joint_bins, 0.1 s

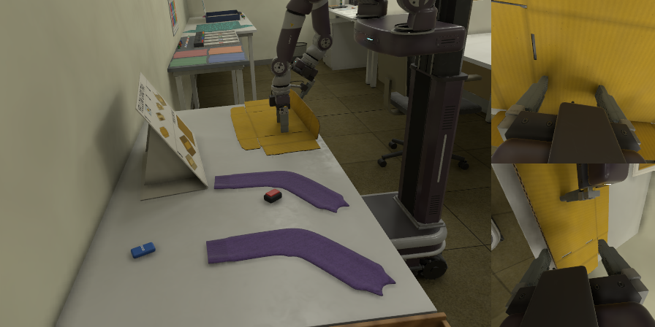R joints -27 33 52 102 21 -42 -86, 411 -71 98, 58 2 -81, 81 3 58, 94. L joints -16 66 20 75 0 19 15, 471 73 15, 0 0 -100, -1 -100 0, 94. Torso joints 777. Base. Camera 673 1447 556, -3 -89 -45, -99 8 -8

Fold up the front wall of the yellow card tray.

128 128 128 128 128 128 128 255 128 128 128 128 128 128 128 255 128 128 128 128
